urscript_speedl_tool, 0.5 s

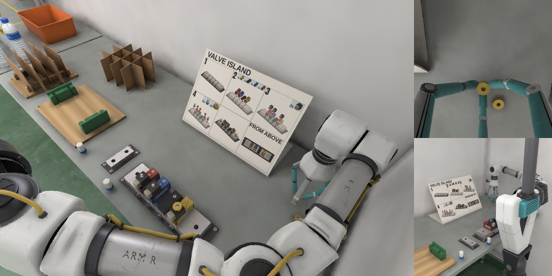R 299 654 345, 0 100 0, 32 0 -95, 19, tips 0 -16 199, 15 9 199, -13 7 199. Base. Camera 696, 2 75 66, 100 -2 0

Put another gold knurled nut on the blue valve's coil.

speedl(in_tool([-0.146, -0.062, -0.103, 0.00, 0.00, 0.00]), a=5)
rq_move(248)
set_thumb([0.000, 0.000, 0.000])
set_index([0.000, 0.000, 0.000])
set_middle([0.000, 0.000, 0.000])
set_base([0.000, 0.000, 0.000])
